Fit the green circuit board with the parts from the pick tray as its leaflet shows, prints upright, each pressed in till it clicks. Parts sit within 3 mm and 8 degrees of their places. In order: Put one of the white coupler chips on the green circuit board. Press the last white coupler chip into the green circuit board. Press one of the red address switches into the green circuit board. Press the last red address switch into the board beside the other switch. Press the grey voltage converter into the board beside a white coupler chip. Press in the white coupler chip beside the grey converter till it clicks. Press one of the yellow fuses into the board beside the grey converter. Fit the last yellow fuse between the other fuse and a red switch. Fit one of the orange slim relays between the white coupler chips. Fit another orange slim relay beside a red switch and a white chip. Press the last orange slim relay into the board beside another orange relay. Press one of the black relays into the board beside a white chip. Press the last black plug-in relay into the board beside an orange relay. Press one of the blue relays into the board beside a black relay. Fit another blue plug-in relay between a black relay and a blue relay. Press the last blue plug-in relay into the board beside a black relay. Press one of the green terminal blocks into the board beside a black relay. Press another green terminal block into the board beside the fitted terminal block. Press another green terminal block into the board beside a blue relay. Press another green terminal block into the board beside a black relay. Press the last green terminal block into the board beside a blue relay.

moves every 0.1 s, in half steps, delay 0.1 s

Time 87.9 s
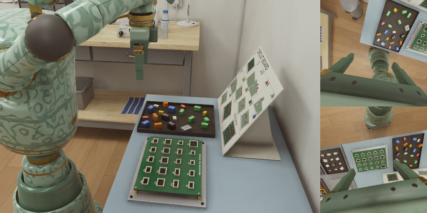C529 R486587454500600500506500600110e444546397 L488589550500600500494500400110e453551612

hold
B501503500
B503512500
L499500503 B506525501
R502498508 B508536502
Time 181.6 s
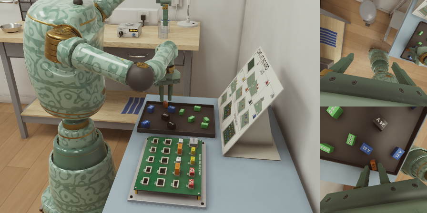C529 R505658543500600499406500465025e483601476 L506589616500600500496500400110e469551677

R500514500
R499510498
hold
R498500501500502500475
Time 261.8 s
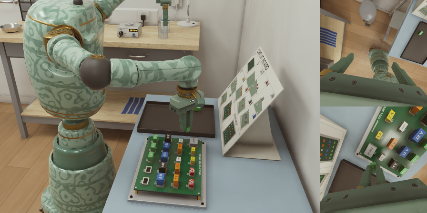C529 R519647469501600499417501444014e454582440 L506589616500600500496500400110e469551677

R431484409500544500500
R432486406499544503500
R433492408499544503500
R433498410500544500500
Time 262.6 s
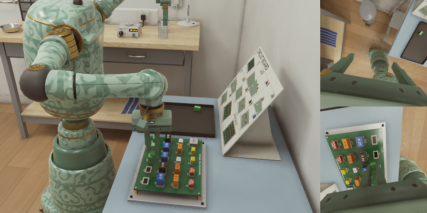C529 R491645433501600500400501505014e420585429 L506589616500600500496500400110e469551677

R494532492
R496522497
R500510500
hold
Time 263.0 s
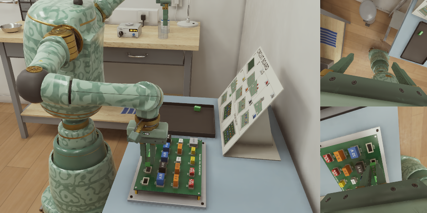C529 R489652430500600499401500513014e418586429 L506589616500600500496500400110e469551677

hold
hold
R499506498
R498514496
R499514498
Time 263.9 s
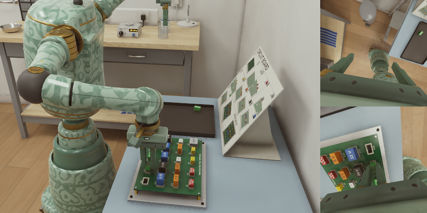C529 R489655430500600499401501513014e419586429 L506589616500600500496500400110e469551677

R501506497
R500506500
R498506501
R498514501
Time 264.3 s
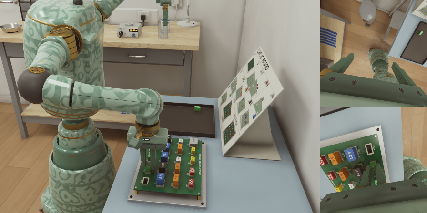C529 R489656430500600499401500513014e419586429 L506589616500600500496500400110e469551677

R498522501
R500524500
hold
R500516500
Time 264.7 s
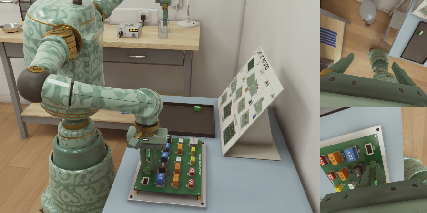C529 R489656430501600498401501513014e419586429 L505589616500600500496500400110e469551677

R498510501
R498504501
R500500500
R500498500
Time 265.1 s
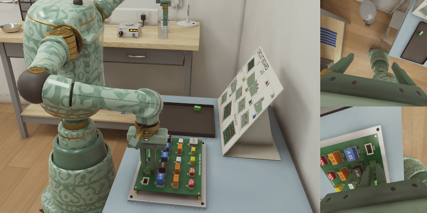C529 R489656430500600499401501513014e419586429 L506590616500600500496500400110e469551677

R500496500
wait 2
R500496500500500500510
R500496500500500500509
hold
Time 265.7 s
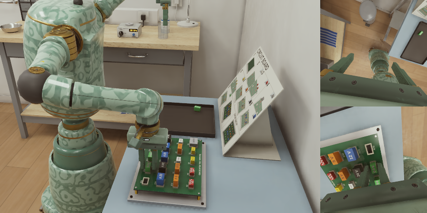C529 R489656430500600499401500513024e419586429 L506589616500600500496500400110e469551677

hold
R498490501
R498472501
R505458515500492500500
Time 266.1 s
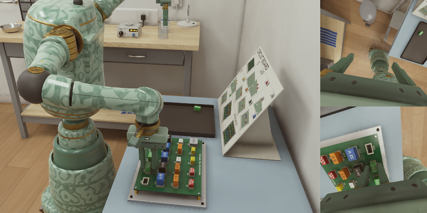C529 R489654430500600499401500513023e419586429 L506589616500600500496500400110e469551677

R516456539500478500500
R529462566501468502504
R541474591501466502500e555486505
R549484605500466500500e572480513
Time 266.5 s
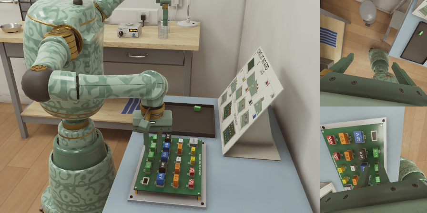C529 R494646440500600499400500496027e422585429 L506589616500600500496500400110e469551677

R552488611500464500500
R551494613500464500500
R550500611500466500500
R549502614502466499500
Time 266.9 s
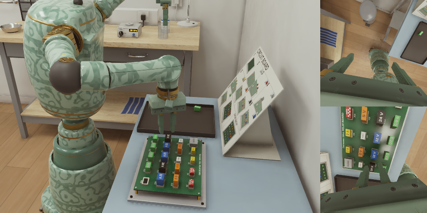C529 R505644464500600499405500470027e438581433 L506589616500600500496500400110e469551677

R550502611502466499500
R551504613502464499500
R551506613500464500500
R551510613500466500500
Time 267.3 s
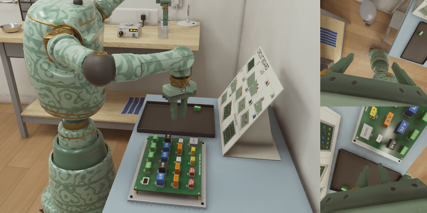C529 R517645488500600499416500446027e458580443 L506589616500600500496500400110e469551677

R552510611502466499500
R552514611502466499500e574502587
R550516611502466499500
R546518604502464499500
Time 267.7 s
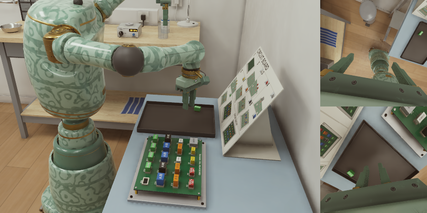C529 R528648512499600499432499427027e476581460 L506589616500600500496500400110e469551677

R542520591501464497500
R534522572501466497500
R526522556502470499500
R518520538502478499500
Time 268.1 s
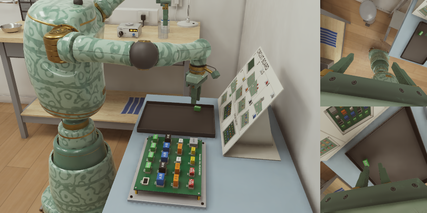C529 R536652530500600499453499412027e486583479 L506589616500600500496500400110e469551677

R510518522501486497500
R504512509
R503506501500498500500
hold
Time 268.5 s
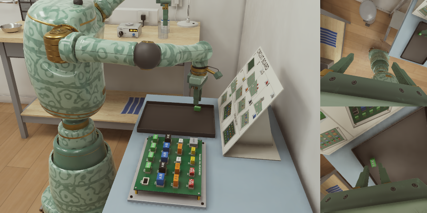C529 R538656534500600499461499408027e488585485 L506589616500600500496500400110e469551677

hold
hold
R500510500501498497500
R502524499
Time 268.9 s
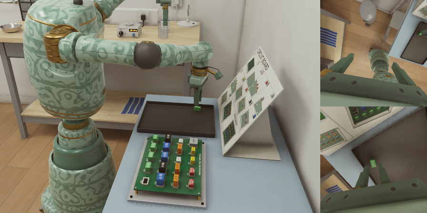C529 R539656534500600499462499408027e488586486 L506589616500600500496500400110e469551677

R502530499500498500500
R500528500
R498520501
R498512501
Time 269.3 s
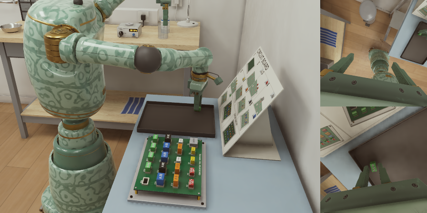C529 R539662534500600499463499407027e488589486 L506589616500600500496500400110e469551677

R500504500
hold
hold
R500498500500500500473
hold
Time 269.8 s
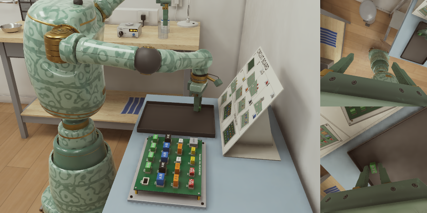C529 R539663534500600499463500407027e488590487 L506589616500600500496500400110e469551677

hold
hold
R498488501
R498468501
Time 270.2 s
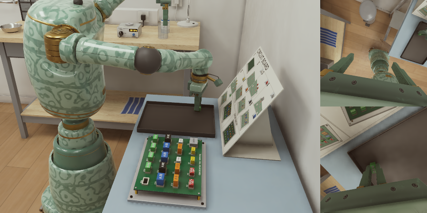C529 R539663534500600499463500407014e488590487 L506589616500600500496500400110e469551677

R492450488500508500500
R483444464500520500500
R473448438500528500500
R464458413500530500500
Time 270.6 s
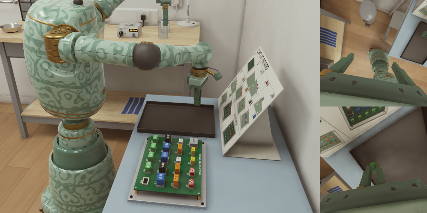C529 R538654531501600499457500410014e487585482 L506589616500600500496500400110e469551677

R457466399501532502500
R454472396501532502500
R454478396499532503500
R453480394499532503500
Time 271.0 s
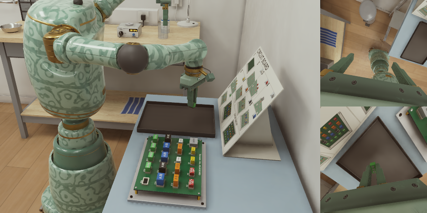C529 R529647511502600500437501422014e477580462 L506589616500600500496500400110e469551677

R452484392499532503500
R454486391498532501500
R451488390500532500500
R451488390500532500500
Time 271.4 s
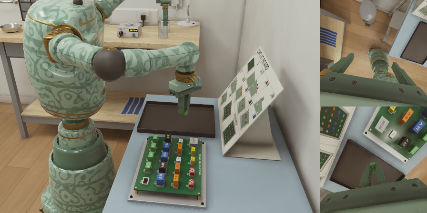C529 R519643489501600499421501439014e462579446 L506589616500600500496500400110e469551677

R452490392499532503500
R454494391499532503500
R454496391500532500500
R453496390500532500500
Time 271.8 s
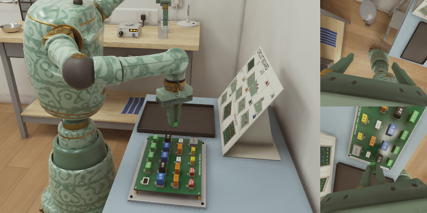C529 R509641466501600500409501459014e444580435 L506589616500600500496500400110e469551677

R452498392498532501500
R452500392498532501500
R454504391500532500500
R454510393500532500500
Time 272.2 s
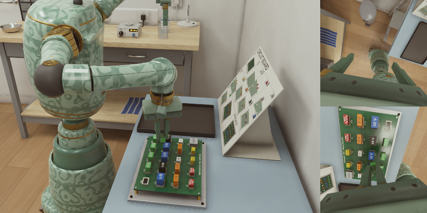C529 R499641443501600499402501481014e428583430 L506589616500600500496500400110e469551677

R458516400498532501500
R463520416498530501500
R473528438498526501500
R485538463500518500500
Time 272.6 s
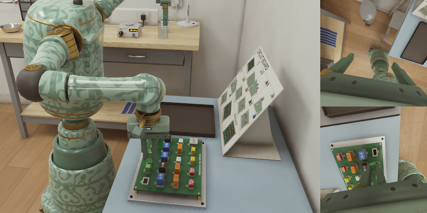C529 R489644422501600499400501505014e418585429 L506589616500600500496500400110e469551677

R492538484500508500500
R498528496
R500516500
hold
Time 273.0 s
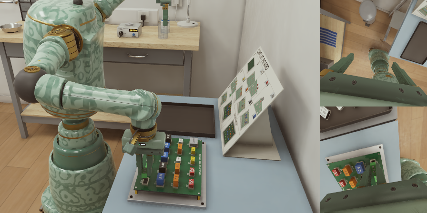C529 R487651417500600499401500513014e417586429 L506589616500600500496500400110e469551677

hold
hold
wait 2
R499500503
hold
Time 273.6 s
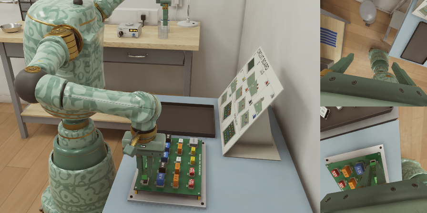C529 R487652417500600499401500513014e417586429 L506589616500600500496500400110e469551677

hold
R500498500
hold
R500500500
R499506498
R499514498
R500514500
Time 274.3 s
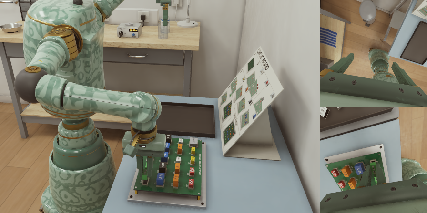C529 R487653417500600499401500513014e417586429 L506589616500600500496500400110e469551677

R502510504
R498506505
R497506504
R499504498
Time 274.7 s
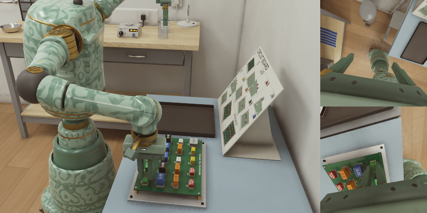C529 R488655418500600499401500513014e418586429 L506589616500600500496500400110e469551677

R501506497
R499508498
R500512500
R500520500
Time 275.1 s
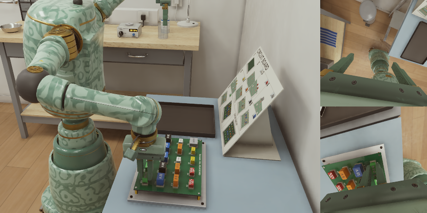C529 R487655418501600499401501513014e418586429 L506589616500600500496500400110e469551677

R500528500
R499530498
hold
R499524498
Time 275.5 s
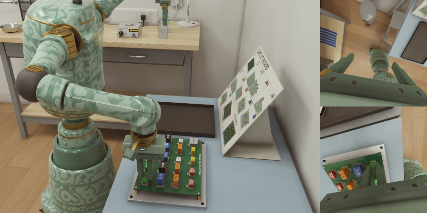C529 R487655418501600499401501513014e418586429 L505589616500600499496499400110e469551677

R499518498
R500512500
R500508500
R500506500
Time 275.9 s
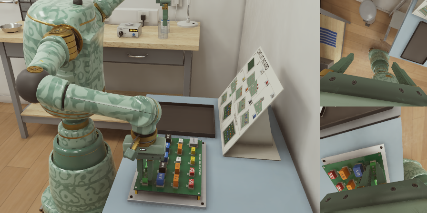C529 R487655418500600499401501513014e418586429 L506589616500600500496500400110e469551677

R500504500
hold
hold
R500500500
R500496500
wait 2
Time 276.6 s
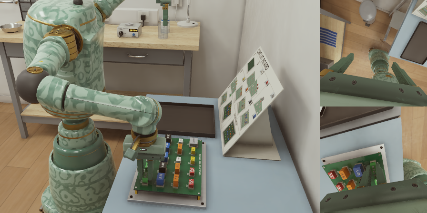C529 R488655418500600499401500513014e418586429 L506589616500600500496500400110e469551677

hold
hold
R500490500
R498484501
R498486501
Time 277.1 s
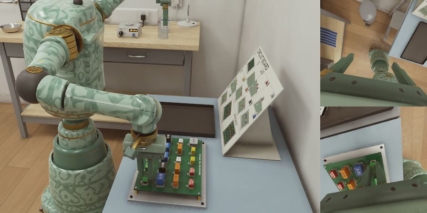C529 R488654418501600499401501513014e418586429 L506589616500600500496500400110e469551677

hold
hold
hold
R499506498
R498512496
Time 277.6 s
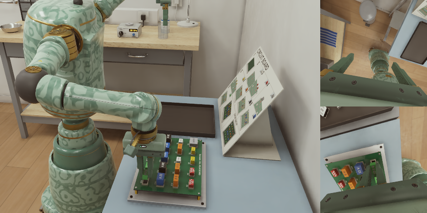C529 R488653418500600499401501513014e417586429 L506589616500600500496500400110e469551677

R497512499
R500510504
R501508506
R502506504
